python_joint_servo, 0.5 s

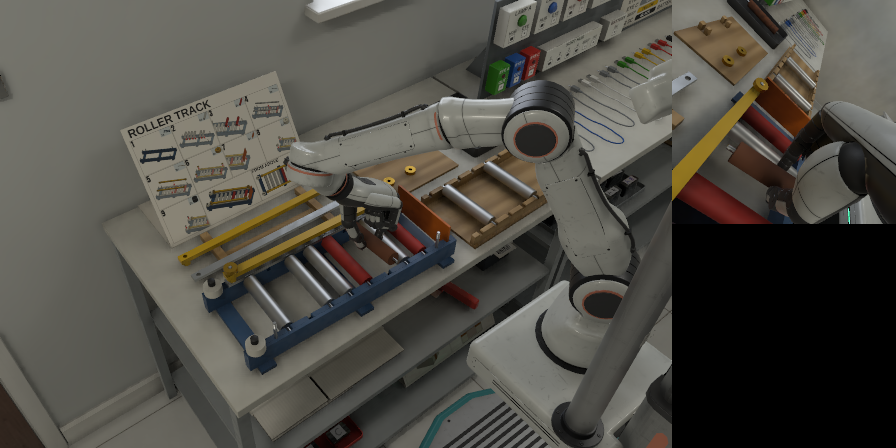R joints -36 25 96 -59 109 95, 491 196 114, -16 0 -99, -1 -100 0, 12, tips 22 44 176, 22 91 178, 10 64 89, -14 60 80, -31 59 72. Torso joints 455. Base. Camera -255 830 1106, 58 -42 -70, -59 -81 0
arm.servo_j([-0.630, 0.433, 1.670, -1.035, 1.905, 1.660])
arm.gripper.move(0.012)
arm.move_thumb(0.022, 0.044, 0.176)
arm.move_index(0.022, 0.091, 0.178)
arm.move_middle(0.010, 0.064, 0.089)
arm.move_ring(-0.014, 0.060, 0.080)
arm.move_little(-0.031, 0.059, 0.072)
torso.move(0.455)
base.move(0.000, 0.000, 0.000)

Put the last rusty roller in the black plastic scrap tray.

arm.servo_j([-0.496, 0.291, 1.726, -1.113, 1.910, 1.524])
arm.gripper.move(0.000)
arm.move_thumb(0.024, 0.072, 0.167)
arm.move_index(0.026, 0.062, 0.168)
arm.move_middle(0.009, 0.064, 0.090)
arm.move_little(-0.030, 0.059, 0.073)
